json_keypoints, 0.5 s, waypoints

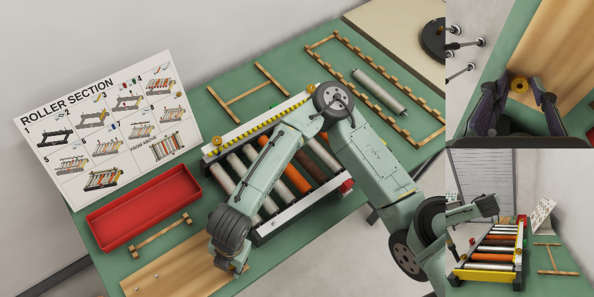R 463 337 880, 0 0 -100, 86 50 0, 38. Base. Camera 236 486 1815, 46 -29 -84, -55 -84 -2
{"arm": {"points": [462.9, 336.9, 1000.3, 437.8, 322.4, 880.3, 487.8, 351.5, 880.3]}, "base": [0.0, 0.0, 0.000]}

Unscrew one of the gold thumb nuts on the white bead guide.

{"arm": {"points": [463.3, 336.3, 1024.5, 437.5, 323.6, 904.5, 489.2, 349.5, 904.5]}, "base": [0.0, -0.1, 0.000]}
